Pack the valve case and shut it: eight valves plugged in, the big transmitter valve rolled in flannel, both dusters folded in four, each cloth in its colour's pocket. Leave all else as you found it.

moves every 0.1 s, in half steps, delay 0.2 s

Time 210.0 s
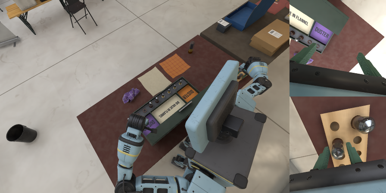C563 R706795447500600500439500579041e682721376 L477711297500600500446500416110e461689229

hold
R500500500500500500495
hold
R500498500500500500495
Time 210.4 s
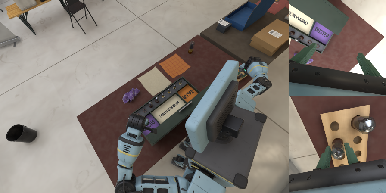C563 R706795447500600500439500579031e682721376 L477711297500600500446500416110e461689229

hold
R500500500
R500500500500500500495
hold
hold
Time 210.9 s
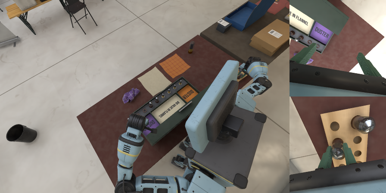C563 R706795447500600500439500579029e682721376 L477711297500600500446500416110e461689229

R500490500
R500476500
R500456500e510482490
R498438500e512478488
R496420499500498500500e515470484
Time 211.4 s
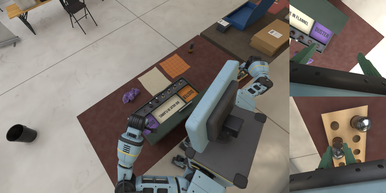C563 R706792447500600501439500579029e682720376 L477711297500600500446500416110e461689229

R492408501500496500500
R473414503500488500500
R452432506498480500500
R440460508498474500500e502488498
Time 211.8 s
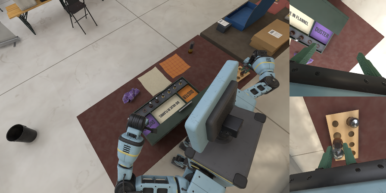C563 R705774447500600501437500578029e686713372 L477710297500600500446500416110e461690230

R431482512500470502500e498502502
R420494514500466502500
R412496515500466500500
R406496516500466500500e490500521
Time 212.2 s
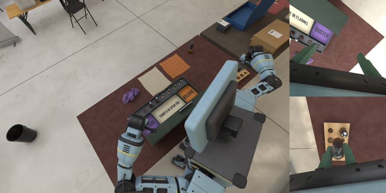C563 R691766449500600501422500563029e687710372 L477711297500600500446500416110e461690230

R402496513500466500500e487504526
R398496513500466500500
R399498511500468502500
R399498507498468502500e480496535
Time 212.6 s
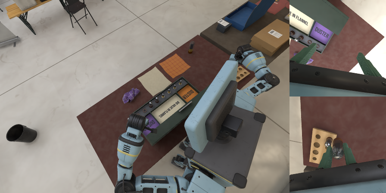C563 R670765452501600501409501541029e685709376 L477711297500600500446500416110e461690230

R400498505500468500500e480496533
R398498500500466500500e478496535
R399498495500466500500e478498531
R405500485500468500500
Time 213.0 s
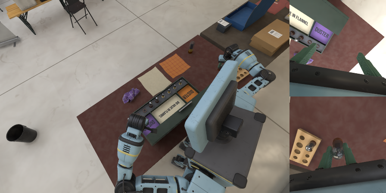C563 R648765454501600501402501517029e681708382 L477710297500600500446500416110e461690230

R411500476500470502500
R410502468500472502500
R407502463500476500500
R406500459498478500500e472498532
